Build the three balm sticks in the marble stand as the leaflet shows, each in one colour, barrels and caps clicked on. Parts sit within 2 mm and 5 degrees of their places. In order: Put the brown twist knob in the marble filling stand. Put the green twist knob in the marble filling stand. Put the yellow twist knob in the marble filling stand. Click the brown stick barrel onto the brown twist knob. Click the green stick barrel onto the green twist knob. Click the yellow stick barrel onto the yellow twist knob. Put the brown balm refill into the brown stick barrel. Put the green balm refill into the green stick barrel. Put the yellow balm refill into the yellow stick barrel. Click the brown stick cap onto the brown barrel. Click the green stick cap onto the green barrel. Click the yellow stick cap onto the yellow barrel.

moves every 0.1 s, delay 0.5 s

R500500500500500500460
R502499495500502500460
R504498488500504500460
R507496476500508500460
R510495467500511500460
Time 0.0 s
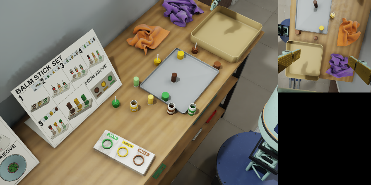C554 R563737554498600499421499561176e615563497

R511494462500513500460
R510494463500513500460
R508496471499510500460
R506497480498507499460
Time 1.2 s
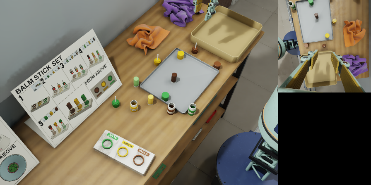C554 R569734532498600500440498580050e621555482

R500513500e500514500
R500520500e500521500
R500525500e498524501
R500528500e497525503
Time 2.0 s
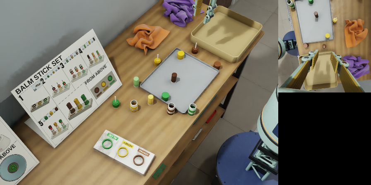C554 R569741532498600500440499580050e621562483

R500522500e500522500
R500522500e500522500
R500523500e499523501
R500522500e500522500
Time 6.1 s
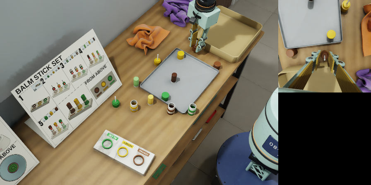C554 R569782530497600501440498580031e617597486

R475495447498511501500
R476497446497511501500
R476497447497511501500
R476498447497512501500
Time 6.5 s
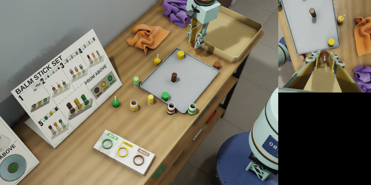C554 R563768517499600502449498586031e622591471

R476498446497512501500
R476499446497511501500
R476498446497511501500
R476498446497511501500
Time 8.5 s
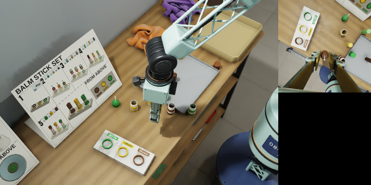C554 R513760410499600504527496596031e599596421

R485535469498506501500
R492541483498503501500
R497536494
R500525499
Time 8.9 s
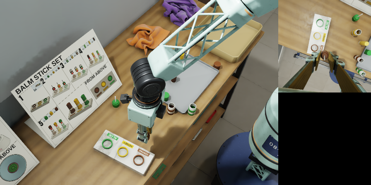C554 R503762389500600504543497590031e590602411

R501513501
hold
R500501500
hold
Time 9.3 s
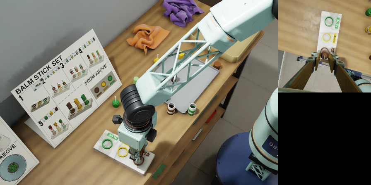C554 R498777380500600503548497588031e580610404

hold
hold
R500501500
R501503501
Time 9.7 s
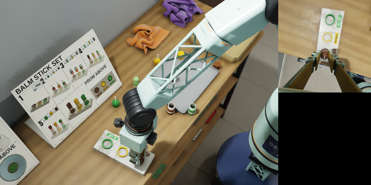C554 R499780380499600502548499588031e579611404

R501504502
R501505501
R501505500
R500505500
R500505500
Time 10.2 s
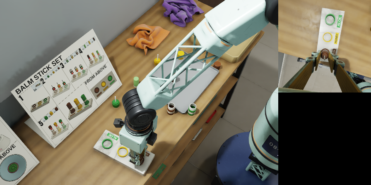C554 R499780380499600502548499588031e578611404

R500505500
R500504500
hold
hold
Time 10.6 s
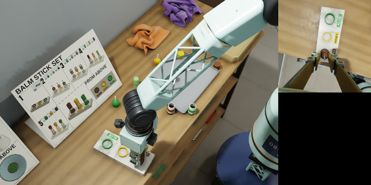C554 R499782380499600502548499588031e577612404

R500501500500500500519
hold
hold
hold
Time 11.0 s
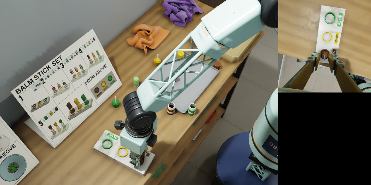C554 R499784380499600502548499588031e577613404

hold
hold
hold
hold
R500489500
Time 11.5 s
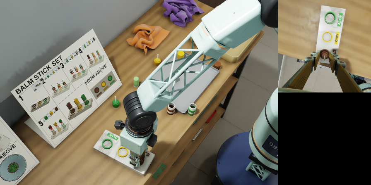C554 R499784380499600502548499588049e577613404

R500476500
R500461501
R499456505
R494456516
R489463528
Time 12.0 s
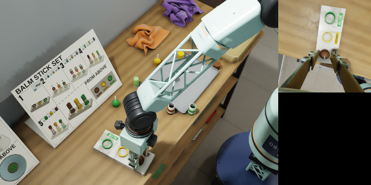C554 R499783380499600502548499588050e577612404

R484477540
R481487549
R480495554
R479500554
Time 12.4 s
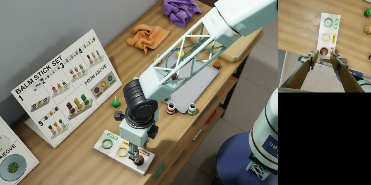C554 R498766383498600502548499588050e586605408

R481503554
R481504554
R481504554
R480506554
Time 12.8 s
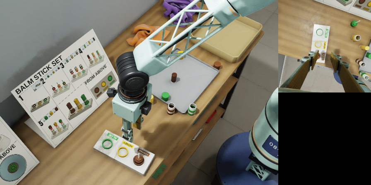C554 R491759401499600501548500588050e586604418

R480509554
R481514552
R484521545
R487526536
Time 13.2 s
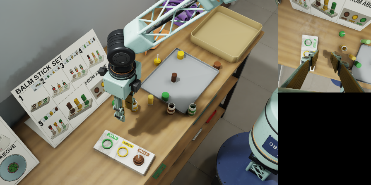C554 R484760423500600500548500588050e580607429

R492526522
R496521510
R499512502
hold
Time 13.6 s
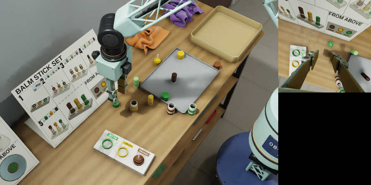C554 R476765444500600500548500588050e572613439

hold
hold
R499514500
R499527500
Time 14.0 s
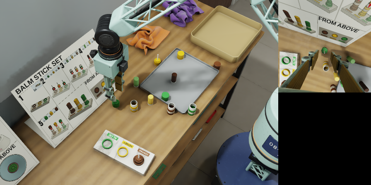C554 R474774450500600501548499588050e567617442

R500534500
R500527499
R501520499
R500517500
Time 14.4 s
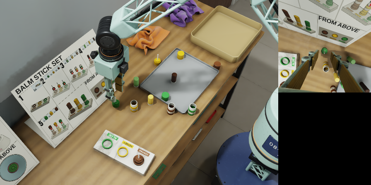C554 R474775450499600502548499588050e567617442

R500511500
R499506500
hold
hold
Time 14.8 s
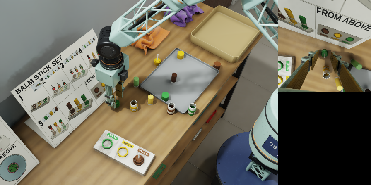C554 R473787449500600502548498588050e561623442

hold
R500500500500500500460
R500500500500500500460
R500500500500500500460
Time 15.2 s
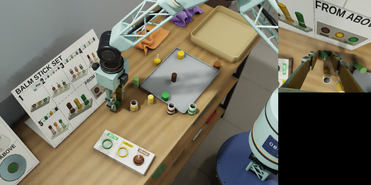C554 R473790449499600502548499588050e560624442

R500500500500500500460
R500500500500500500463
hold
hold
hold
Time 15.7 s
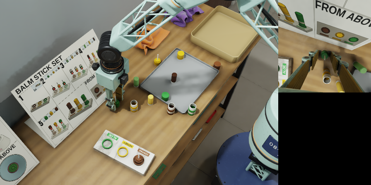C554 R473790449499600502548499588037e560624442

R500489500
R500476498
R499462488
R497458475
R497461461
R496468452
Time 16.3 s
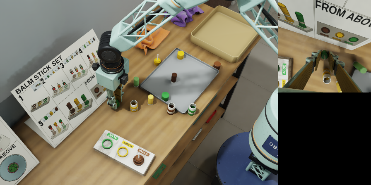C554 R473790449499600502548499588031e560623442

R494477447
R493482445
R492487444
R492493443
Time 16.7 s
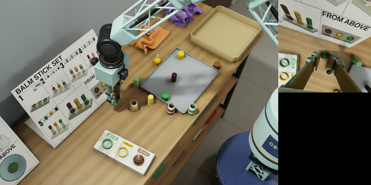C554 R473775443498600502548499588031e568616437

R493503446
R494514452
R495527467
R497537482
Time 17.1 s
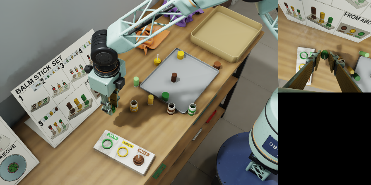C554 R470765421499600503548498588031e569615425

R499535494
R501526499
R501513502
hold
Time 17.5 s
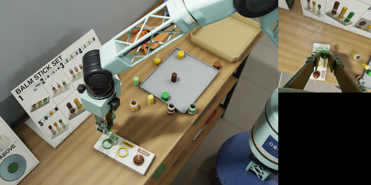C554 R468767400500600504548497588031e565620415

hold
hold
hold
R500502499
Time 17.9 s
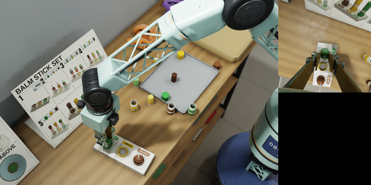C554 R467780398500600502548498588031e561624414

R500505499
R500506500
R500505501
R500504500
R500505500
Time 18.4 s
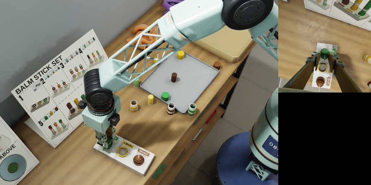C554 R468780398499600502548499588031e561624414

R500505500
R500504500
hold
R500501500
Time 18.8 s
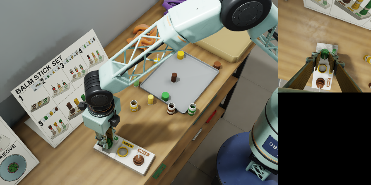C554 R467782398499600502548499588031e560625414

hold
hold
R500500500500500500519
hold
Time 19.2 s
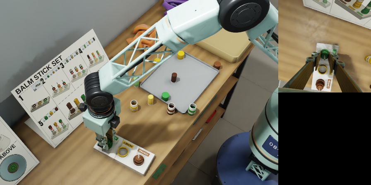C554 R467784398499600502548499588031e559626413

hold
hold
hold
hold
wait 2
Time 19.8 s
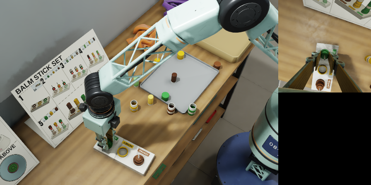C554 R468784398499600502548499588040e559626413

R500489500
R500476500
R501459502
R502453506
R508455518500501499500
R514464531500502499500
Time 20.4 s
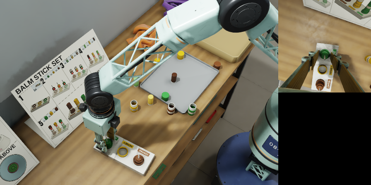C554 R467783398499600502548499588050e560625413

R520477544500502499500
R523486551500502499500
R524495553500502499500
R525499554500502499500
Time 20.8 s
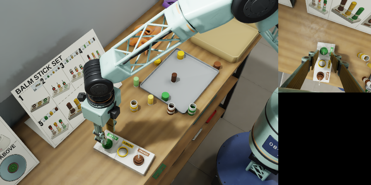C554 R469765401498600502548499588050e568617416

R525501554501502499500
R525502554502502499500
R524501553502502499500
R525500553502502498500
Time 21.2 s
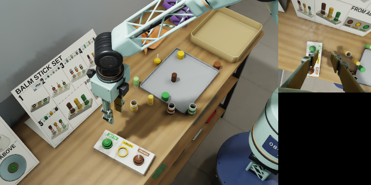C554 R477759420498600501551500586050e577609427

R524501554501502498500
R524501553501502499500
R525501554502503499500
R525500553
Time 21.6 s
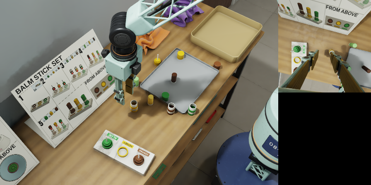C554 R488759442498600501553501585050e584604438

R524501553502502499500
R524501553502502499500
R525502553502502499500
R525503553502502499500
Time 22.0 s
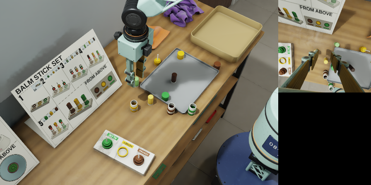C554 R498759464498600500556501583050e590601448

R523506553502502499500
R521511552502502499500
R519521545502502499500
R516529537502502499500
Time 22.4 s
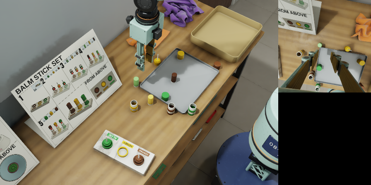C554 R508760486498600500558501581050e596600458

R510530522
R504523510
R501513502
hold
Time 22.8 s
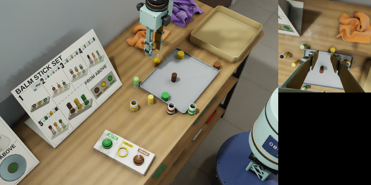C554 R517764506498600500560501580050e598601469

hold
hold
R500514500
R500527500
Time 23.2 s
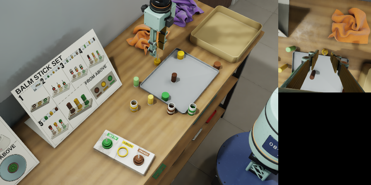C554 R519774513499600501561500579050e594605474

R500533500
R501527500
R501519500
R500516500
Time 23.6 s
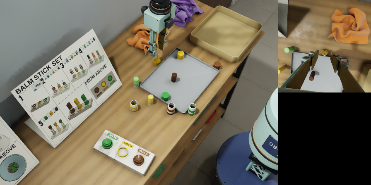C554 R520775512499600502561499579050e593605475

R501510500
R500507500
hold
hold
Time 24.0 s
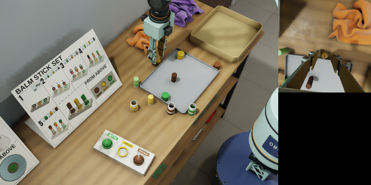C554 R520787513500600502561499579050e586610478

R500500500500500500460
R500500500500500500460
R500500500500500500460
hold
